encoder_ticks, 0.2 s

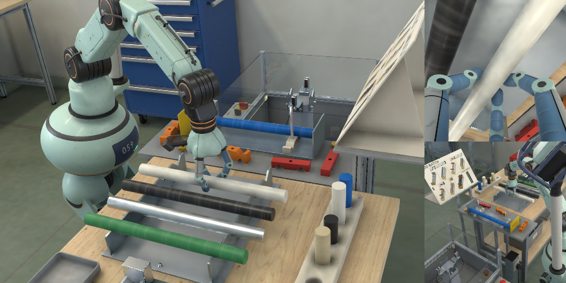R joints 28 42 69 4 62 -120, 533 -292 963, 0 -1 -100, 0 100 -1, 26, tips 0 -27 147, 13 12 144, -14 12 143. Torso joints 277. Base. Camera 1054 -1213 1687, -41 76 -50, 90 42 -11
2370,2521,2836,2092,2756,684,26,0,-27,147,13,12,144,-14,12,143,277,0,0,2048

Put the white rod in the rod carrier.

2370,2502,2826,2090,2784,686,11,0,-11,141,7,1,139,-8,2,139,277,0,0,2048
